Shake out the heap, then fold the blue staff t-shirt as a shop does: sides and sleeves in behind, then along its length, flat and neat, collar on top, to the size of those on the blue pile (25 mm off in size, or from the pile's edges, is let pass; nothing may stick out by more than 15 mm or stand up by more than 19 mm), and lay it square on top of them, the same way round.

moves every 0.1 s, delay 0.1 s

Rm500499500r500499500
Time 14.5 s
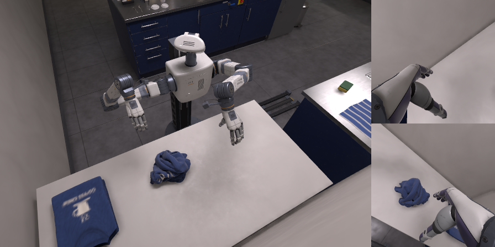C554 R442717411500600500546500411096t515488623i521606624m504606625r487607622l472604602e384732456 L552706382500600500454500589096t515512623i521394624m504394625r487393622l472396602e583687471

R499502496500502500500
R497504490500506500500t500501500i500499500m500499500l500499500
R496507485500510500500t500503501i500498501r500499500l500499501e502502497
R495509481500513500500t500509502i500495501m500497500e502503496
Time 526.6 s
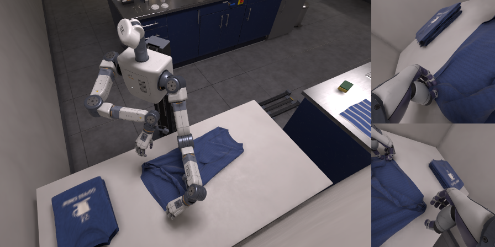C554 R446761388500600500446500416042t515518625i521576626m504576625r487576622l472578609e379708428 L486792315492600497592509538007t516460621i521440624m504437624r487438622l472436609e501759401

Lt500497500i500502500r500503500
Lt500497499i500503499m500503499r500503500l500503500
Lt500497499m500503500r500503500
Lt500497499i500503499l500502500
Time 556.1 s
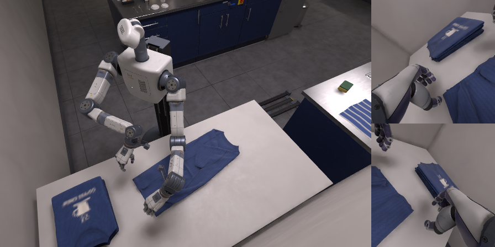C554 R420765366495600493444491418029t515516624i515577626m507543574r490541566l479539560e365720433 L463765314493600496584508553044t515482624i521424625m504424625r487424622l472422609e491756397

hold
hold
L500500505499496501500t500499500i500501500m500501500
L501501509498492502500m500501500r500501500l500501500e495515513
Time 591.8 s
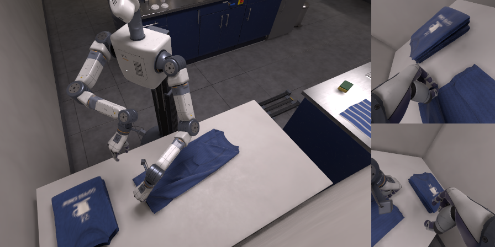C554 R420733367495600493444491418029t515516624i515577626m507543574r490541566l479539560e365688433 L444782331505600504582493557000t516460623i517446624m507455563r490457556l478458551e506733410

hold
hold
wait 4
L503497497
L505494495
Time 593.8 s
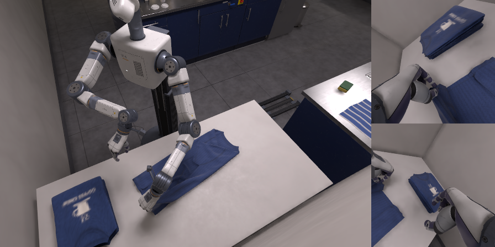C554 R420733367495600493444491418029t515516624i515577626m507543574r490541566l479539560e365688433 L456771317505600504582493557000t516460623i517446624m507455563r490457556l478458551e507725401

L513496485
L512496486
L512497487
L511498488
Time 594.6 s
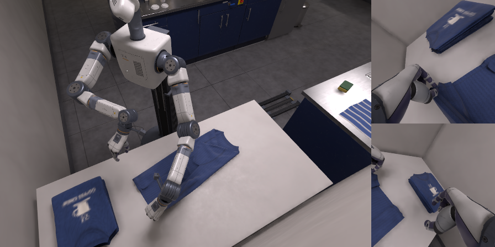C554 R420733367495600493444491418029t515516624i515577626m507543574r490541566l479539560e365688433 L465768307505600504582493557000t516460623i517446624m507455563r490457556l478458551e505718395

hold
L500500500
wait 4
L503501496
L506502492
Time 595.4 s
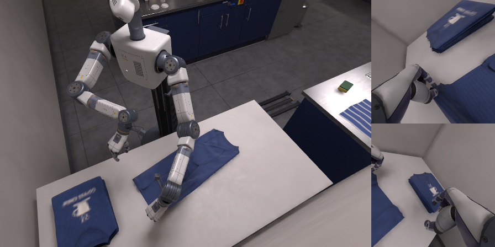C554 R420733367495600493444491418029t515516624i515577626m507543574r490541566l479539560e365688433 L465768307505600504582493557000t516460623i517446624m507455563r490457556l478458551e505718395

L509503488
L510504487
L511505486
L512507485
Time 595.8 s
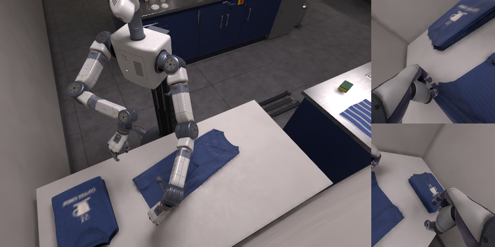C554 R420733367495600493444491418029t515516624i515577626m507543574r490541566l479539560e365688433 L469769303505600504582493557000t516460623i517446624m507455563r490457556l478458551e503715392

L512508485
L511509486
L510509489
L506507494e481467484
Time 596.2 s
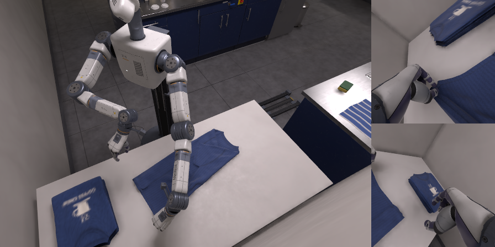C554 R420733367495600493444491418029t515516624i515577626m507543574r490541566l479539560e365688433 L474773297505600504582494557000t516460623i517446624m507455563r490457556l478458551e497706385

hold
hold
hold
hold
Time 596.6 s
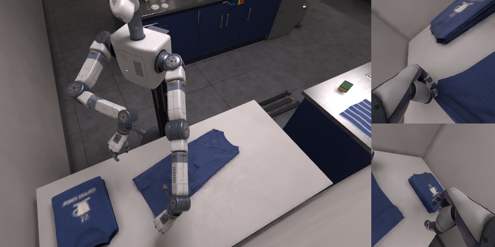C554 R420733367495600493444491418029t515516624i515577626m507543574r490541566l479539560e365688433 L475774295505600504582494557000t516460623i517446624m507455563r490457556l478458551e492697381

hold
R500500500
hold
L500499500e502504502
L499498502e510519509
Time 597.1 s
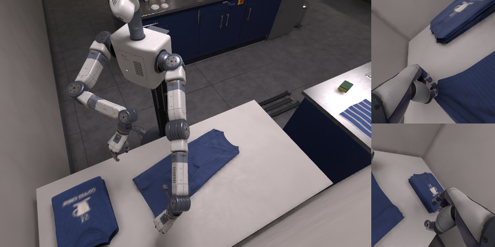C554 R420733367495600493444491418029t515516624i515577626m507543574r490541566l479539560e365688433 L475774295505600504582493557000t516460623i517446624m507455563r490457556l478458551e492698381

L496496506e518531515
L494495509
L492494511
L492495511500499500500
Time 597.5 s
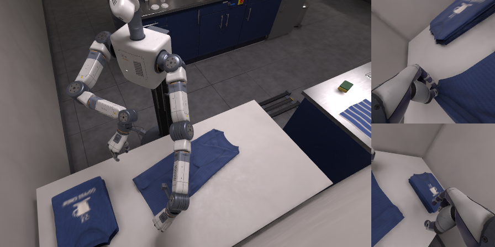C554 R421733366495600493444491418029t515516624i515577626m507543574r490541566l479539560e365688433 L474773297506600504582493557000t516460623i517446624m507455563r490457556l478458551e498707386

L491496512
L490497512
L490498513501500500500
L489500513
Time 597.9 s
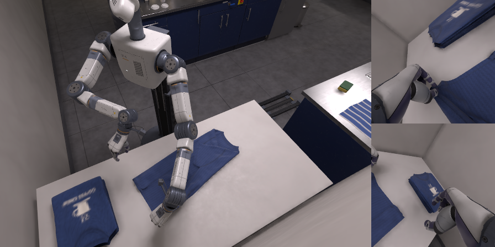C554 R420733367495600493444491418029t515516624i515577626m507543574r490541566l479539560e365688433 L470771302506600504581493558000t516460623i517446624m507455563r490457556l478458551e503714391

L489502513
L488504514
L488506514
L487508515
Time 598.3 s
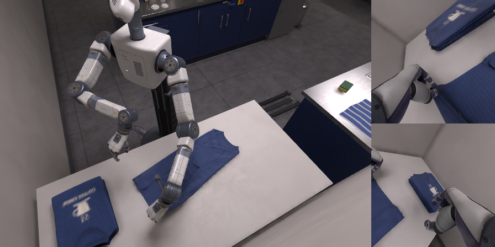C554 R420733367495600493444491418029t515516624i515577626m507543574r490541566l479539560e365688433 L465772307506600504581493558000t516460623i517446624m507455563r490457556l478458551e505719395

L487508514
L488509513
L490510512
L491511511
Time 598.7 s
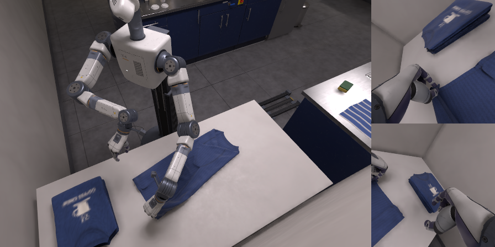C554 R420733367495600493444491418029t515516624i515577626m507543574r490541566l479539560e365688433 L460775313506600504581493558000t516460623i517446624m507455563r490457556l478458551e505723399

L492511510
L493511508
L494513508
L494514508
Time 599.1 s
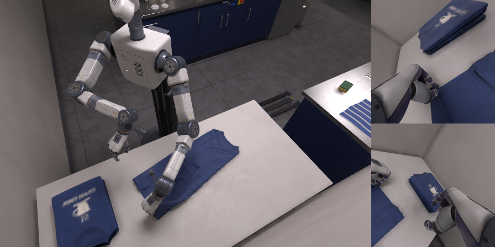C554 R420733367495600493444491418029t515516624i515577626m507543574r490541566l479539560e365688433 L457779317506600504581493558000t516460623i517446624m507455563r490457556l478458551e505726402

L495513507
L496512506
L497512505
L497511504
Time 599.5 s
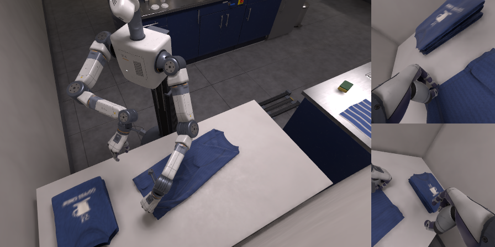C554 R420733367495600493444491418029t515516624i515577626m507543574r490541566l479539560e365688433 L455785320506600505581493558000t516460623i517446624m507455563r490457556l478458551e504728404

L498510503
hold
L499502501
hold
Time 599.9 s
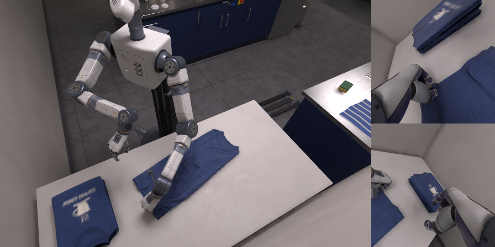C554 R420733367495600493444491418029t515516624i515577626m507543574r490541566l479539560e365688433 L454788321506600505581493558000t516460623i517446624m507455563r490457556l478458551e503730405

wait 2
L500502500
L500503500t501492497i501507497m500500501r500500501l500500501
L500503500t500500499i499500500m500502504r500503503l501502503
Lt499507501i498494501m500502507r500503506l501503505
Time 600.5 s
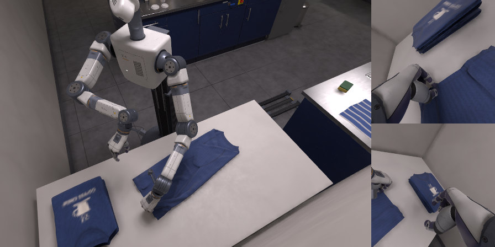C554 R420733367495600493444491418029t515516624i515577626m507543574r490541566l479539560e365688433 L454789321506600505581493558000t516460623i517446624m507455563r490457556l478458551e503730405

Lt499509501i498492501m500501506r500501505l500501504
Lt500508502i499493501r500500504l500501503
Lt500504501m500500502
Lt500505500i499495500m500500502r500500502l501500502
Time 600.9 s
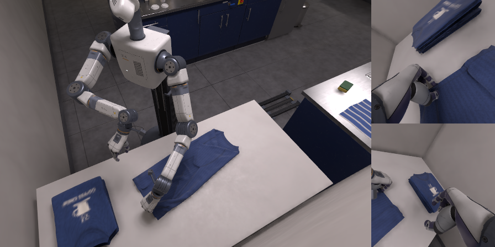C554 R420733367495600493444491418029t515516624i515577626m507543574r490541566l479539560e365688433 L454789321506600505581493558005t515468624i515438625m507457570r490460562l478461556e503730405

L500499501t500504500i500496500m499500502r500500502l501500502
L499497502t500505500i500495500m499500502r500500502
L499494502t500504500i500496500m500500502r500500502l500500501
L499490502t500504500i500496500m500499502l500500501
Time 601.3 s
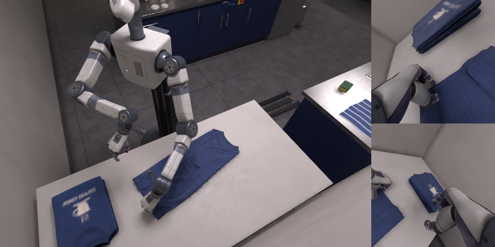C554 R420733367495600493444491418029t515516624i515577626m507543574r490541566l479539560e365688433 L454789321506600504581493558013t515473624i515434625m506457573r490460565l479461559e503730406

L500484501
L500480500
L501476499
L501475499
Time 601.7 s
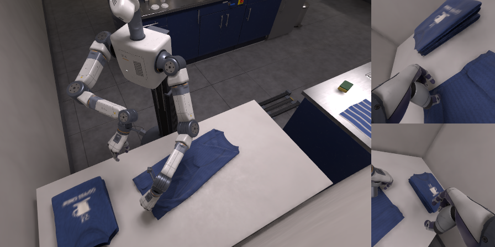C554 R420733367495600493444491418029t515516624i515577626m507543574r490541566l479539560e365688433 L453783322506600504581493558019t515477624i515430625m506456575r490460566l479461560e505729406

L503476499499498501500
L506479499498496502500
L512480501498495503500
L517479502498496503500
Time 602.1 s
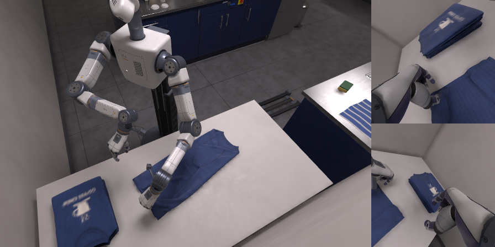C554 R420733367495600493444491418029t515516624i515577626m507543574r490541566l479539560e365688433 L455774321505600503580494560019t515477624i515430625m506456575r490460566l479461560e509728406

L523481503498496503500
L528481504498495503500
L533483506498495503500
L537485507498495503500
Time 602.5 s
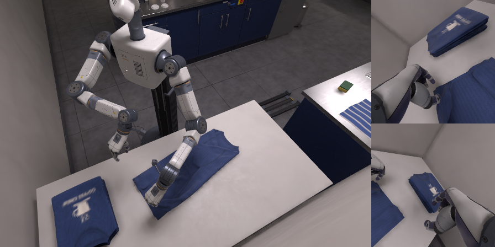C554 R420733367495600493444491418029t515516624i515577626m507543574r490541566l479539560e365688433 L463766323500600500576500565019t515477624i515430625m506456575r490460566l479461560e517728410

L541488508498495502500
L543490508498496502500t501498500i500501500
L543493509498497502500t500499500
L542495508498497502500
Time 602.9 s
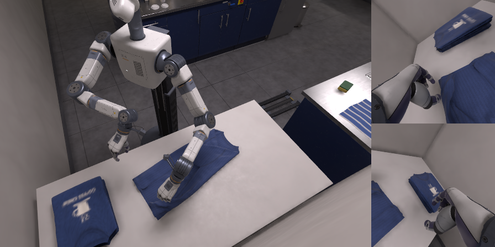C554 R420733367495600493444491418029t515516624i515577626m507543574r490541566l479539560e365688433 L479760326497600496571505570019t515477624i515430625m506456575r490460566l479461560e530727417

L538498508499497502500t500501500
L532498506499497502500e514499517
L520500504
hold
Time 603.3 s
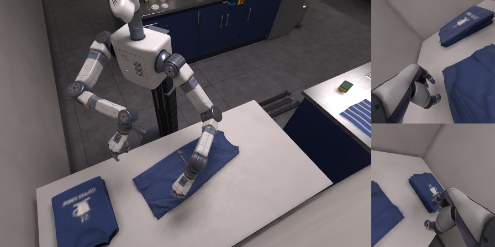C554 R421733367495600493444491418029t515516624i515577626m507543574r490541566l479539560e365688433 L494759329494600494568508573018t515476624i516430625m506456575r490460566l479461560e538725425

hold
hold
L500500500
L502500501t500499500
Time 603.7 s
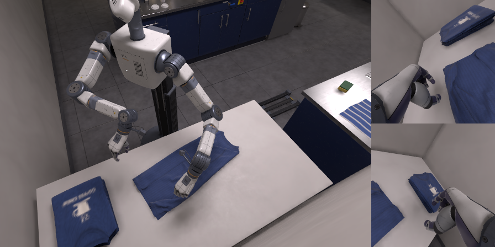C554 R420733367495600493444491418029t515516624i515577626m507543574r490541566l479539560e365688433 L496759330494600494567509573018t515477624i516430625m506456575r490460566l479461560e539725426

L510500506500499500500
L518500512500497500500
L525500518500496500500
L529500521500496500500t500499500
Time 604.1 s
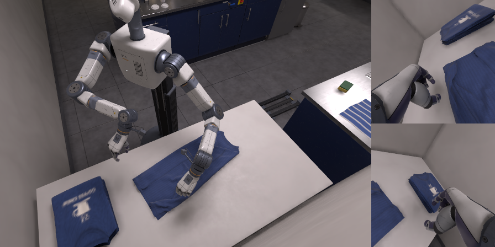C554 R420733366495600493444491418029t515516624i515577626m507543574r490541566l479539560e365688433 L500759332494600494566509574018t515476624i516430625m506456575r490460566l479461560e541725429

L532500523500496500500t500500501
L535500525500495500500t500499500
L536500527500495500500
L538500528500494500500i499501500
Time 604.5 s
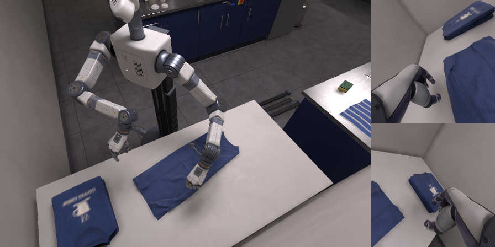C554 R420733367495600493444491418029t515516624i515577626m507543574r490541566l479539560e365688433 L512759341495600493561509578017t515475625i516430625m506456575r490460566l479461560e547724441

L539500530501494500500
L540501532501494500500t500499500
L540501533500494500500t499500500i500501500
L541500534500494499500t500499500
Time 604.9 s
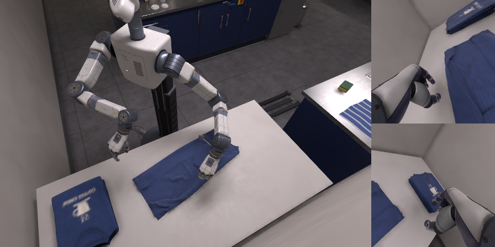C554 R420733367495600493444491418029t515516624i515577626m507543574r490541566l479539560e365688433 L527759354495600492555509583016t515474624i515431625m506456575r490460566l479461560e550724456

L541500535501494499500t500501500i500501500
L541501535501493500500t500499500
L540503535501493500500t501495499i501505499m500500499r500500499l500500499
L538505535501492500500t501500500i500501500r500501500l500499500
